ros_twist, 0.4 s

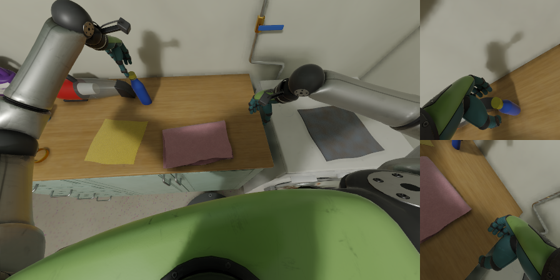R 396 -275 981, -19 -5 -98, 95 23 -20, 60, tips 15 9 124, 21 84 125, 4 85 125, -12 85 121, -28 87 109. L 682 195 1068, 0 0 -100, -100 4 0, 60, tips 15 -10 125, 21 -85 125, 4 -85 125, -12 -85 122, -28 -87 109. Camera 112 -14 1431, 44 -10 -89, -22 -98 0

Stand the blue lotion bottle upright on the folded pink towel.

right_twist: {linear: {x: 0.000, y: 0.000, z: 0.000}, angular: {x: 0.00, y: 0.00, z: 0.00}}
right_gripper: {position: 0.060}
right_thumb: {thumb_x: 0.000, thumb_y: 0.000, thumb_z: 0.000}
right_index: {index_x: 0.000, index_y: 0.000, index_z: 0.000}
right_middle: {middle_x: 0.000, middle_y: 0.000, middle_z: 0.000}
right_ring: {ring_x: 0.000, ring_y: 0.000, ring_z: 0.000}
right_little: {little_x: 0.000, little_y: 0.000, little_z: 0.000}
left_twist: {linear: {x: 0.024, y: 0.009, z: -0.070}, angular: {x: 0.00, y: 0.00, z: 0.00}}
left_gripper: {position: 0.048}
left_thumb: {thumb_x: 0.000, thumb_y: -0.014, thumb_z: 0.000}
left_index: {index_x: 0.000, index_y: 0.013, index_z: 0.000}
left_middle: {middle_x: 0.000, middle_y: 0.015, middle_z: 0.000}
left_ring: {ring_x: 0.000, ring_y: 0.013, ring_z: 0.000}
left_little: {little_x: 0.000, little_y: 0.015, little_z: 0.000}
